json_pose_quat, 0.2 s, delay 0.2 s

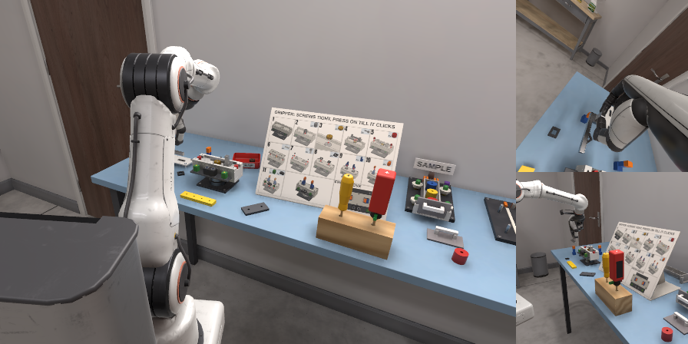R 670 167 955, 5 7 -100, 44 89 9, 0, tips 24 51 154, 26 78 157, 9 64 89, -14 61 80, -31 59 72. Base. Camera -353 -218 1391, 89 6 -46, 8 -100 2
{"arm": {"position": [0.670, 0.167, 0.955], "rotation": [0.014, 0.226, 0.973, 0.042], "gripper": 0.000, "thumb": [0.024, 0.051, 0.154], "index": [0.026, 0.078, 0.157], "middle": [0.009, 0.064, 0.089], "ring": [-0.014, 0.061, 0.080], "little": [-0.031, 0.059, 0.072]}, "base": [0.000, 0.000, 0.000]}

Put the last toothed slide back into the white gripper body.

{"arm": {"position": [0.668, 0.072, 0.957], "rotation": [0.010, 0.221, 0.974, 0.037], "gripper": 0.001, "thumb": [0.026, 0.062, 0.149], "index": [0.028, 0.067, 0.151], "ring": [-0.014, 0.062, 0.079], "little": [-0.030, 0.059, 0.073]}}
